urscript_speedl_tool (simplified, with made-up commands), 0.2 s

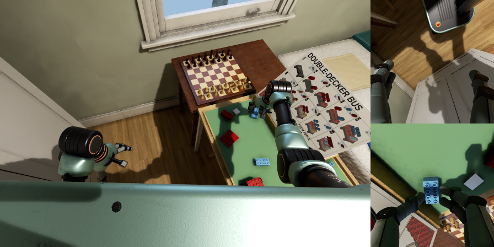R 373 749 458, 6 98 18, -96 0 29, 23, tips 0 -21 145, 12 20 147, -12 20 146. L -253 620 147, 0 100 0, -38 0 -92, 126, tips 0 75 145, 12 -74 147, -12 -74 147. Base. Camera 816, 0 89 46, 100 0 0

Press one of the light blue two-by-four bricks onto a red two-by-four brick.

right: speedl(in_tool([-0.003, 0.001, 0.001, -0.02, -0.02, -0.01]), a=5)
right: rq_move(207)
right: set_thumb([0.000, 0.000, 0.000])
right: set_index([0.000, 0.000, 0.000])
right: set_middle([0.000, 0.000, 0.000])
left: speedl(in_tool([0.000, 0.000, 0.000, 0.00, 0.00, 0.00]), a=5)
left: rq_move(0)
left: set_thumb([0.000, 0.000, 0.000])
left: set_index([0.000, 0.000, 0.000])
left: set_middle([0.000, 0.000, 0.000])
set_base([0.000, 0.000, 0.00])
